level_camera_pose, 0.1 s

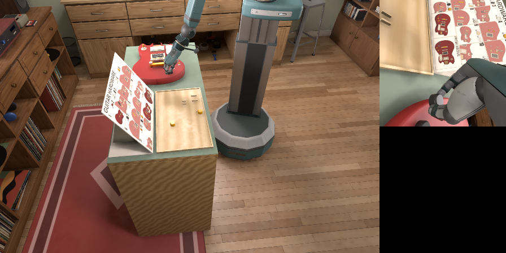R -134 780 1178, -26 94 20, -63 -1 -78, 9, tips 16 29 124, 15 62 125, 6 45 63. Base. Camera 1728, -2 72 69, 100 2 0
R467695545474594520437499422009t500500500i500500500m500500500 B500500500

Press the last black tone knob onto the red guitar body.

R469694557476594523432500427000t501513497i501487496
